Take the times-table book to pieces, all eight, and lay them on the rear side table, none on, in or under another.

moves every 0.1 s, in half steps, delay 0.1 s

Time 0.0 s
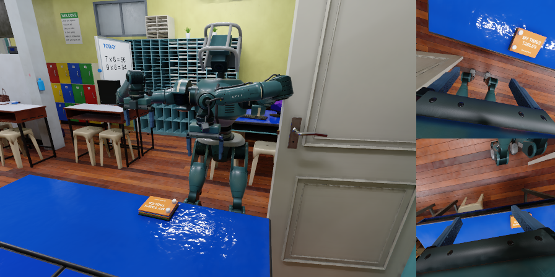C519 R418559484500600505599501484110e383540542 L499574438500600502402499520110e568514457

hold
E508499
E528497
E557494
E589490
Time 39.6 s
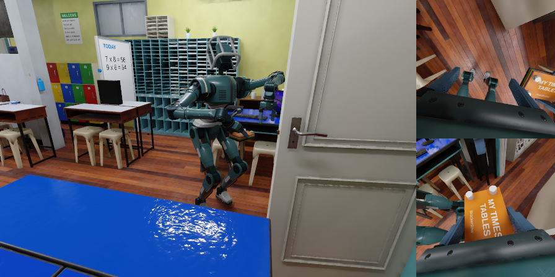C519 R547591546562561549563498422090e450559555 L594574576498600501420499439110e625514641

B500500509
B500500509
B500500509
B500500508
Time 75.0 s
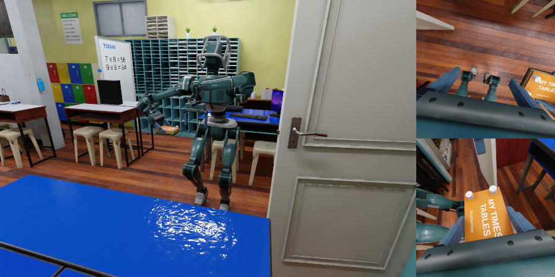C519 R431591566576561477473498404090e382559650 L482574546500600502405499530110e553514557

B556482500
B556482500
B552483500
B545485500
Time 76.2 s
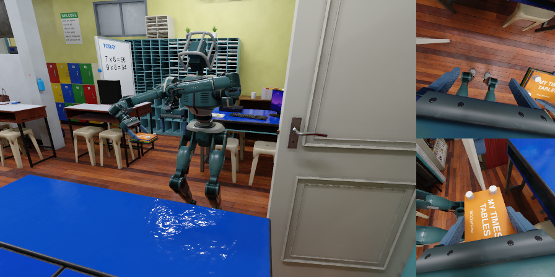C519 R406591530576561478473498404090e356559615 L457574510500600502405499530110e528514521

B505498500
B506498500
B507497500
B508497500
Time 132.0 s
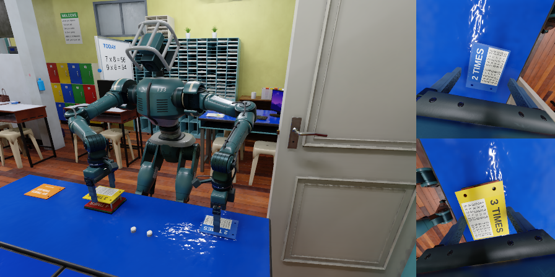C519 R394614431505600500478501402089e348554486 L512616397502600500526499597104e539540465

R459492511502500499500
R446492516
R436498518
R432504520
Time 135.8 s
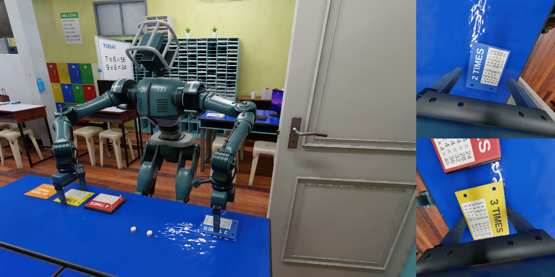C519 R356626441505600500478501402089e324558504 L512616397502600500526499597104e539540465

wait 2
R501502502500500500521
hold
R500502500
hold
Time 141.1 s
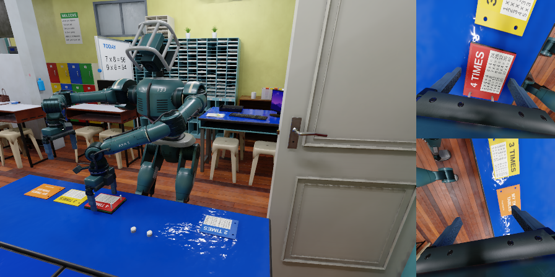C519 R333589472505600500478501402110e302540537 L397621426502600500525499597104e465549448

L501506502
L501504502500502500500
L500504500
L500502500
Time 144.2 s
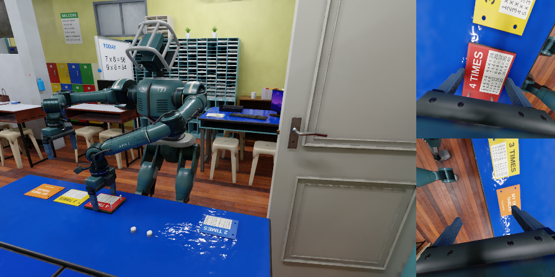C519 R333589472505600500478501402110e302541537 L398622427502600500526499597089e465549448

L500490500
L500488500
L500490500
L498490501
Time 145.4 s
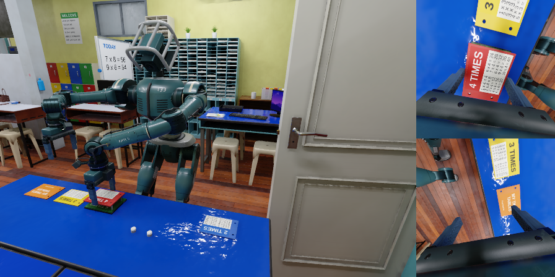C519 R333589472505600500478501402110e302541537 L398616427502600500526499597089e467546447

L500490500
L500490500
L500490500e502488499
L500492500
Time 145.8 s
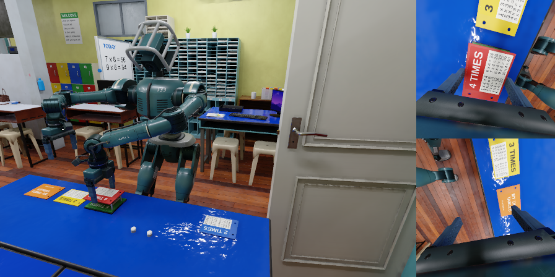C519 R333589472505600500478501402110e302541537 L397613427502600500526499597089e467545447

hold
hold
hold
L514498496
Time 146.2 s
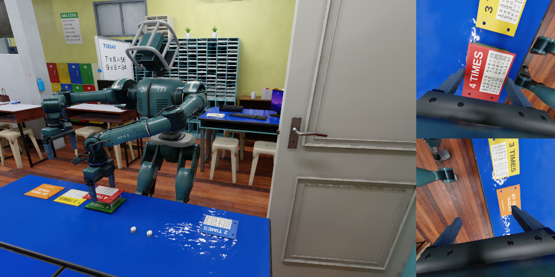C519 R333589472505600500478501402110e302540537 L397612427502600500526499597089e467544447

L529496492
L545494488500498500500
L558494484
L568496482
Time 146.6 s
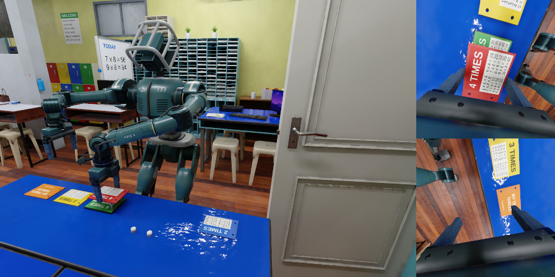C519 R333589472505600500478501402110e302540537 L405611425502600500525500597089e473543446

L575500482e569490495
L575504482e566490498
L575504482e564496501
L577504481e562494504
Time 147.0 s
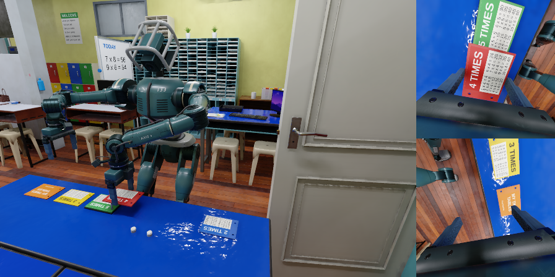C519 R333589472505600500478501402110e302540537 L421612421502600500525500597089e488541444

L578504480
L577504481
L577504481
L577504481
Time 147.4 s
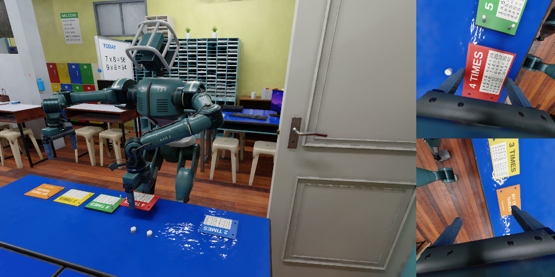C519 R333589472505600500478501402110e302540537 L439613416502600500525499597089e502541446

L577504481
L575504482e551494518
L573504482e550492520
L573504482e545496520
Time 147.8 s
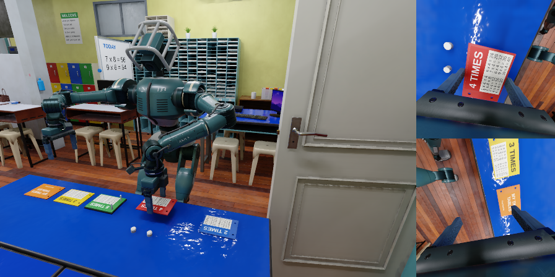C519 R333589472505600500478501402110e302540537 L456613412502600500525499597089e515540450

L571510483e541498520
L555518486
L537524491
L526528494
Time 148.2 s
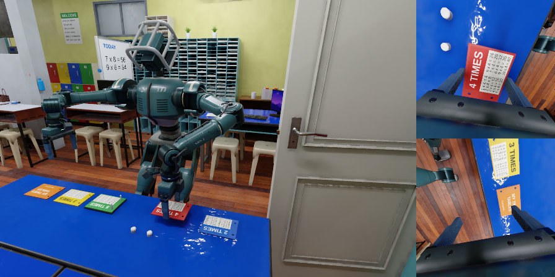C519 R333589472505600500478501402110e302540537 L469617409502600500525499597089e524540454

L521530493
L516526496
L510518498
hold
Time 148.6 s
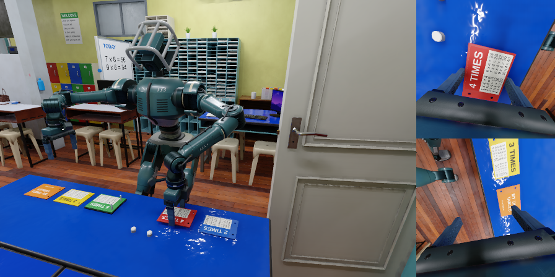C519 R333589472505600500478501402110e302540537 L473622408502600500525499597089e525543455

L502502499
L500500500
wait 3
L500502500
L497502499
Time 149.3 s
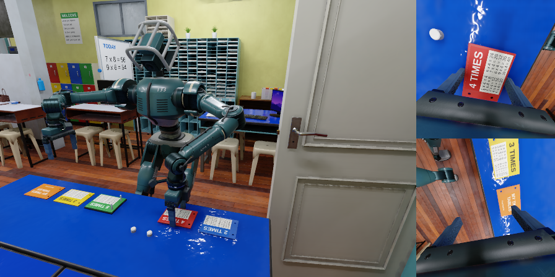C519 R333589472505600500478501402110e302540537 L474623408502600500525499597089e525543455

L497502499
L498502501
L498504501
hold
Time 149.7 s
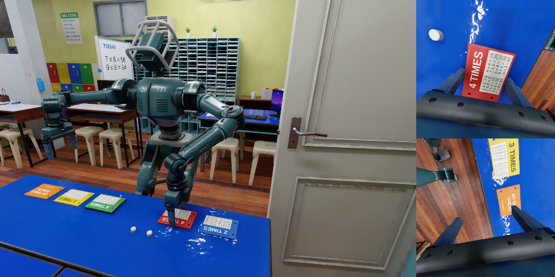C519 R333589472505600500478501402110e302540537 L474624408502600500525499597089e525543455

L499502498
hold
hold
hold
L500500500500502500515
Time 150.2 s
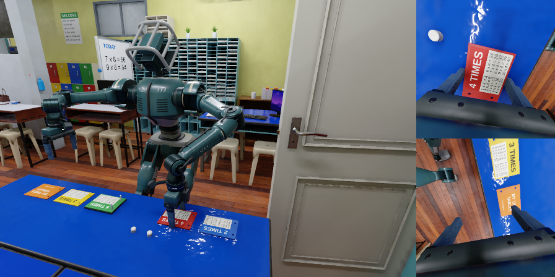C519 R333589472505600500478501402110e302540537 L473624407502600500525499597089e524544455

hold
L500500500500500500500
hold
hold
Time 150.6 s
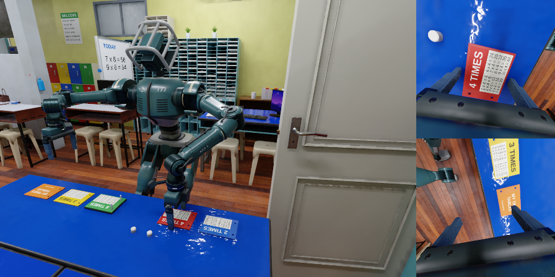C519 R333589472505600500478501402110e302540537 L473624407502600500526499597104e524544455

hold
L501492502
L499482503
L496472502
L490466502
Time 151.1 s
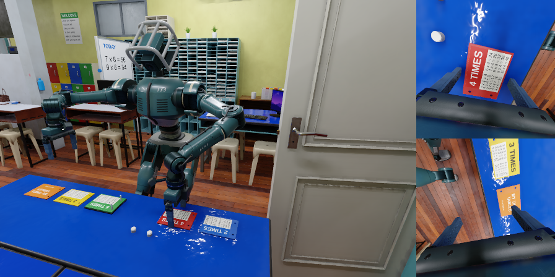C519 R333589472505600500478501402110e302540537 L473622408502600500526499597104e525543455

L474466506
L459468511
L446472512
L441476514e466486482
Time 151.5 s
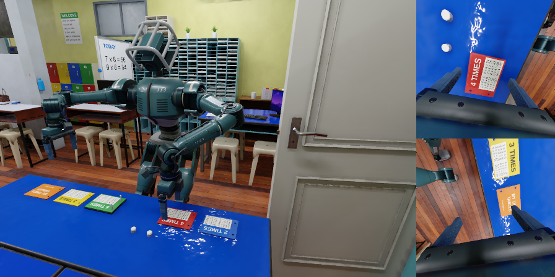C519 R333589472505600500478501402110e302540537 L466614409502600500526499597104e524541454

L433484517
L429494521
L422500522
L422500520
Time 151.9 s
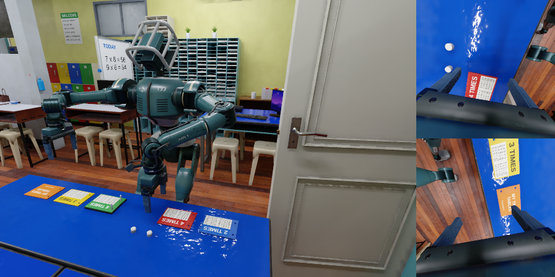C519 R333589472505600500478501402110e302540537 L451611414503600500526499597104e515539450

L423502519e443500483
L423502519
L422500520
L420500521
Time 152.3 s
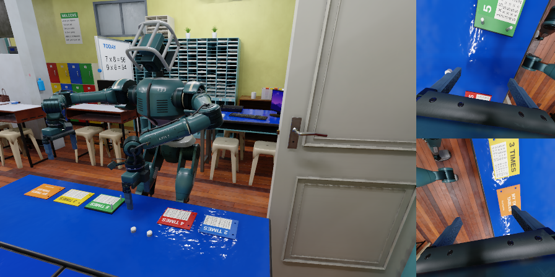C519 R333589472505600500478501402110e302541537 L434612418503600500525499597104e502540446

L420500521
L422498520
L422500520e431500501
L423502519
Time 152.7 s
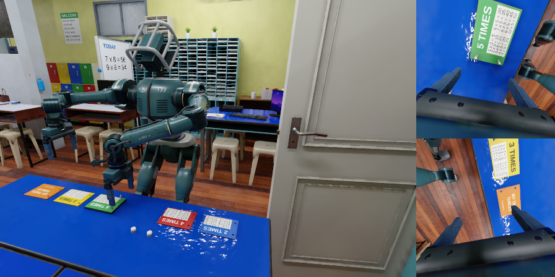C519 R333589472505600500478501402110e302541537 L416611423503600500525499597104e486542444

L432504518498500501500
L443510515
L465520510
L481528506
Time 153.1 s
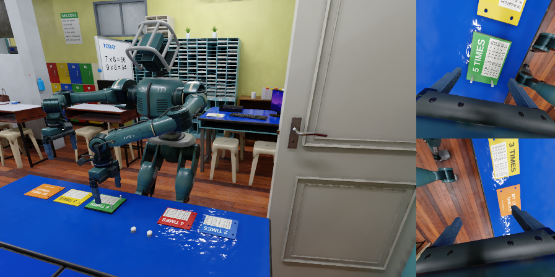C519 R333589472505600500478501402110e302540537 L402613426503600500525500597104e472543446

L488532503
L489532505
L492526501
L494518500
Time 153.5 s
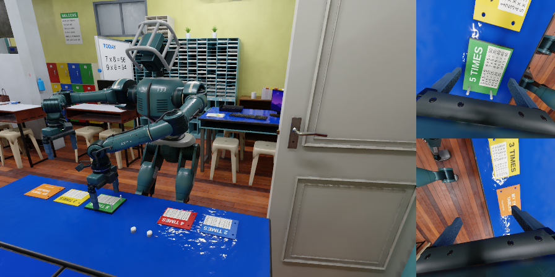C519 R333589472505600500478501402110e302540537 L399620427502600500525500597104e468548447

L496510502
hold
hold
hold
L499500498
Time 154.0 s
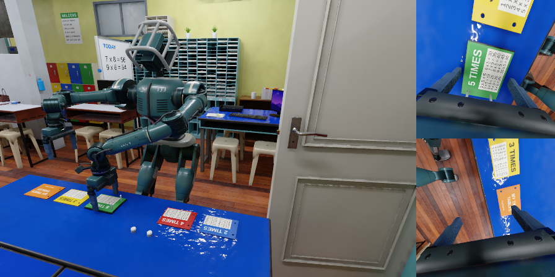C519 R333589472505600500478501402110e302540537 L398622427502600500525500597104e467549448

L497502497
L495506498
L497506497
L497504499500502500500
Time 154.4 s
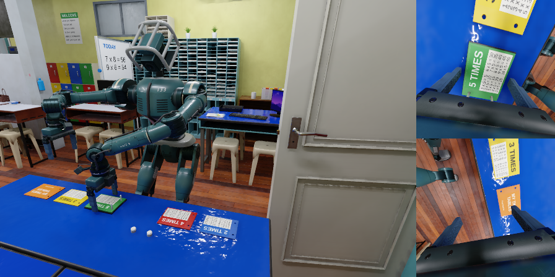C519 R333589472505600500478501402110e302540537 L398623427502600500525500597104e466550448

L497504499
hold
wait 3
L500502500
hold
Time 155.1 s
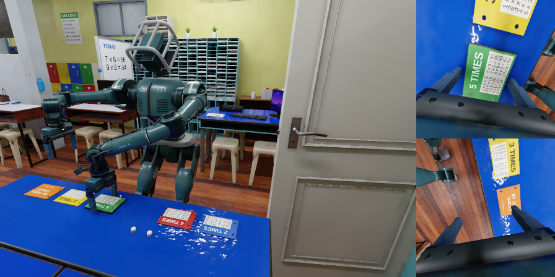C519 R333589472505600500478501402110e302540537 L397623427502600500526500596104e465550448

L500502500
hold
hold
L500500500500500500495
hold
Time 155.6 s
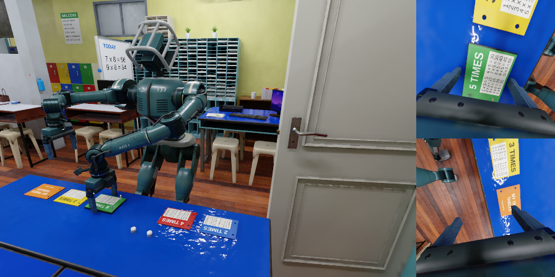C519 R333589472505600500478501402110e302540537 L397624427502600500526500596104e465551449

L500500500500500500495
L500500500500500500495
L500500500500500500495
L500500500500500500495
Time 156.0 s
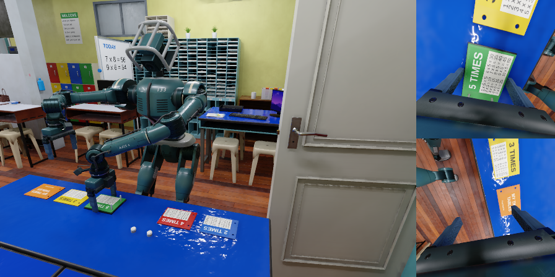C519 R333589472505600500478501402110e302540537 L397624427502600500526500596094e465551449

hold
L500500500500500500495
hold
hold
L500500500500500500514
L500500500500500500507
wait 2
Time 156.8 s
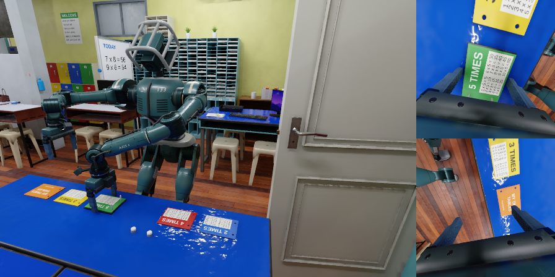C519 R333589472505600500478501402110e302540537 L397624427502600500526500596104e465551449

hold
hold
hold
hold
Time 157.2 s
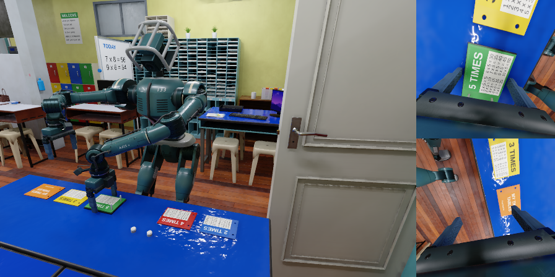C519 R333589472505600500478501402110e302540537 L397624427502600500526500596101e465551449

L500498500
L500496500
hold
hold
hold
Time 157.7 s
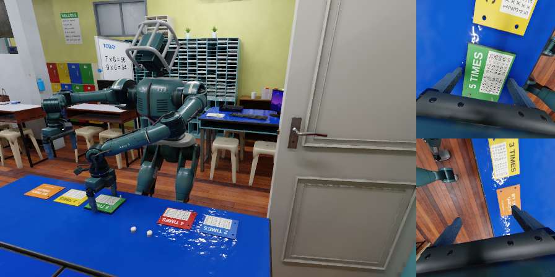C519 R333589472505600500478501402110e302540537 L397623427502600500526500596101e465550448

L502498499
hold
L500498500
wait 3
L500502500
L500504500
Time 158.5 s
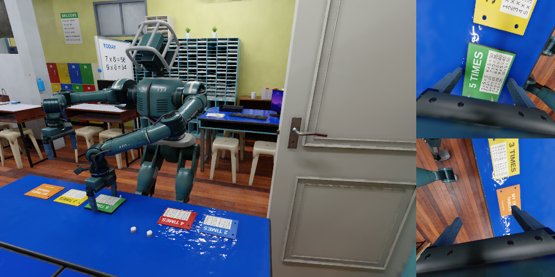C519 R333589472505600500478501402110e302540537 L397623427502600500526500597101e465550448

hold
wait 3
L500502500
hold
hold
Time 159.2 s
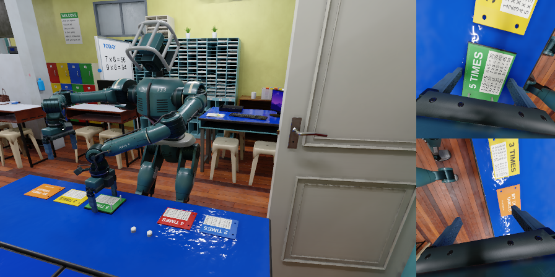C519 R333589472505600500478501402110e302540537 L397623427502600500526500597101e465550448

hold
L498500501500500500495
hold
L500500500500500500495
L502500499500500500495
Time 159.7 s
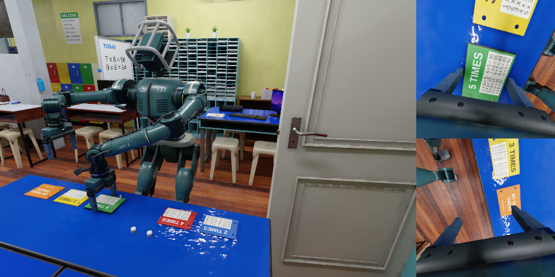C519 R333589472505600500478501402110e302540537 L397624427502600500526500596095e465551449

hold
L500500500500500500495
hold
L500500500500500500495
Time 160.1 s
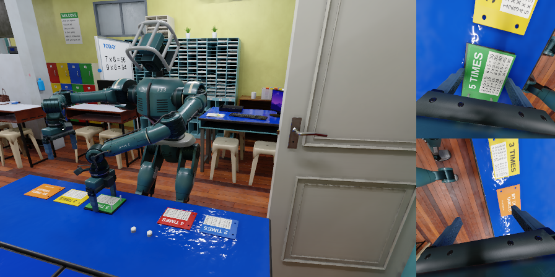C519 R333589472505600500478501402110e302540537 L397623427502600500526500596089e465551448

hold
L500500500500500500504
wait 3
L500498500
L500494500e499488498
L500490500
L500490500
L499490498
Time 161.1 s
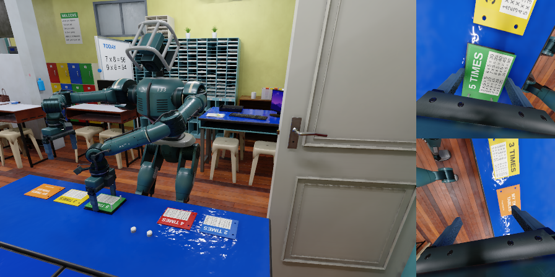C519 R333589472505600500478501402110e302540537 L397622427502600500526500596089e465549448

L499490498
L500490500
L500490500
L498488501
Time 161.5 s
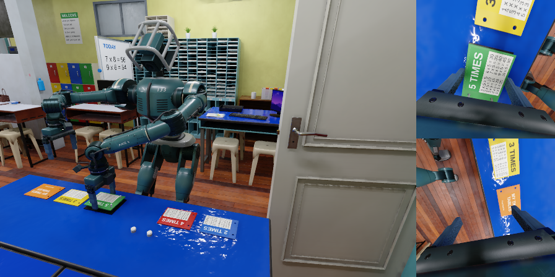C519 R333589472505600500478501402110e302540537 L397620426502600500526500596089e466548448

L498488501
L500490500
L502490499
L502488499
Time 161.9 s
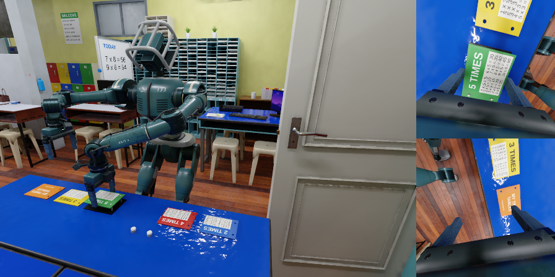C519 R333589472505600500478501402110e302540537 L397618426502600500526500596089e466547448

L502488499
L501490502
L501492502
L500490500
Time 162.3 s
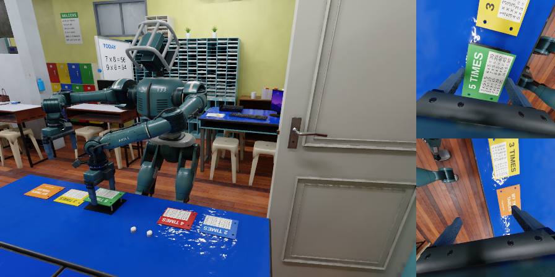C519 R333589472505600500478501402110e302540537 L397615426502600500526500596089e467545447

L500490500
L500490500
L499492498
hold
